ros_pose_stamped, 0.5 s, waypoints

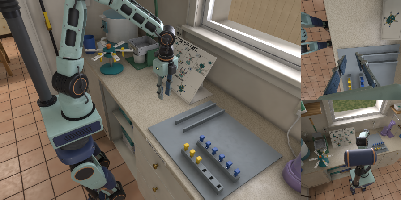R 407 -134 193, 0 1 -100, 98 18 0, 36. Base. Camera -54 -780 793, 40 67 -63, 86 -51 0
pose: {position: {x: 0.4067, y: -0.1342, z: 0.1933}, orientation: {x: -0.641, y: -0.767, z: -0.004, w: 0.001}}
gripper: {position: 0.0360}
base: {forward: 0.0000, left: 0.0000, turn_left: 0.000}

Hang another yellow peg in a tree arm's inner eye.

pose: {position: {x: 0.3874, y: -0.3338, z: 0.1768}, orientation: {x: -0.706, y: -0.708, z: 0.000, w: 0.001}}
base: {forward: 0.0000, left: -0.0001, turn_left: 0.000}
